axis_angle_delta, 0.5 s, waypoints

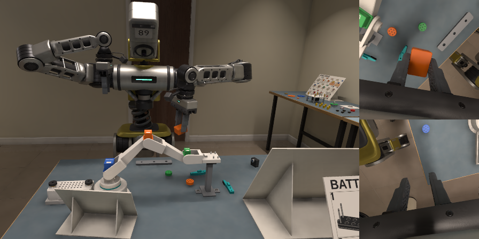R 208 -161 327, 0 0 -100, 100 -6 0, 35. L 387 142 218, -8 -7 -99, -90 -42 10, 32. Base. Camera 1268 3 513, -95 14 -28, 14 99 4

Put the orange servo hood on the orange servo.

right position: 0.0 0.0 0.0
left position: 7.6 -8.4 6.6; rotation: 0.02 -0.24 0.97 48.6; gripper: 2.2
base: 0.0 0.0 0.0
